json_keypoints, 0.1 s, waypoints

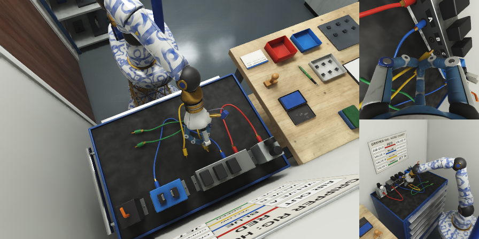R 637 57 85, 59 -1 -81, 40 -86 30, 3, tips 0 -10 133, 7 4 128, -7 8 134. Base. Camera 767 -82 786, -33 13 -94, 40 92 -1
{"arm": {"points": [566.2, 58.5, 182.5, 632.2, 67.0, 81.9, 641.3, 47.3, 88.8], "thumb": [0.0, -9.7, 133.2], "index": [6.9, 3.8, 127.6], "middle": [-7.1, 7.9, 134.4]}, "base": [0.0, 0.0, 0.000]}

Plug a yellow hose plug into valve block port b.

{"arm": {"points": [576.2, 60.8, 152.7, 644.4, 68.3, 53.7, 652.3, 51.0, 59.9], "thumb": [0.0, -1.3, 127.7], "index": [6.0, 3.3, 127.6], "middle": [3.3, -1.8, 125.4]}, "base": [0.2, 0.0, 0.000]}
